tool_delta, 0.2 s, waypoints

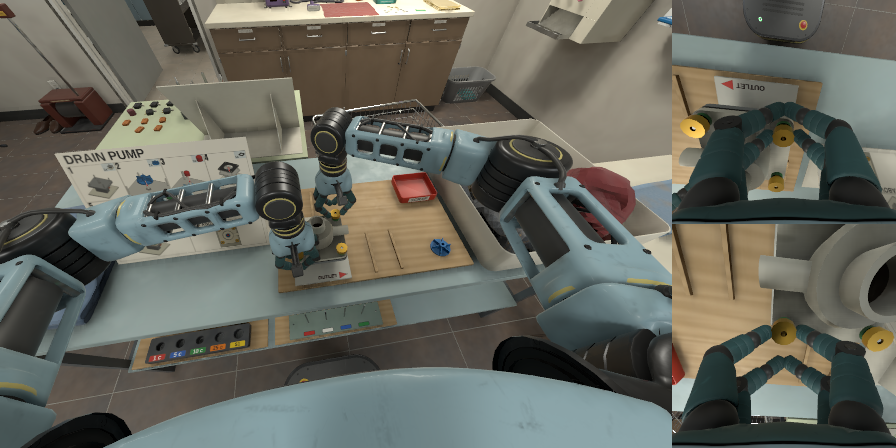R -6 463 385, 0 100 0, -97 0 -26, 21, tips 19 -19 130, 19 19 131, -19 6 126, -19 -6 126. L -85 463 230, 0 100 0, -97 0 -25, 0, tips 19 6 128, 19 -5 127, -19 -18 131, -19 17 132. Base. Head -9 54. Camera 584, 0 81 58, 100 0 0

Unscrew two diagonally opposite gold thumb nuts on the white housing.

R498499501500501515506t500496500i500504500m500504500r500496500 L497503501500499514529t500519503i500481503m500494500r500507499 B500500500
